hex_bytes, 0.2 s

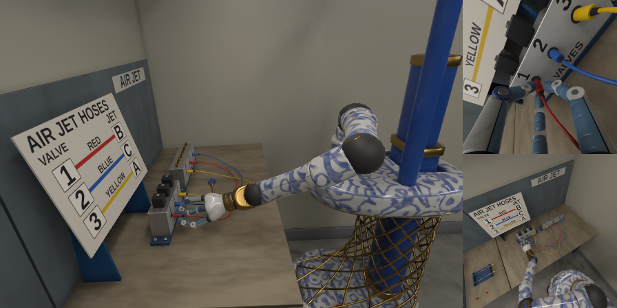R -193 511 688, -97 26 1, 26 97 0, 13, tips 0 -15 147, 13 7 147, -12 7 147. Base. Camera 572, -3 41 91, 100 6 0

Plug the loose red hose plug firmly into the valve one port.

7FC7EE80E800800800EEC8007CC8037FE7FF8028297DE802800800800
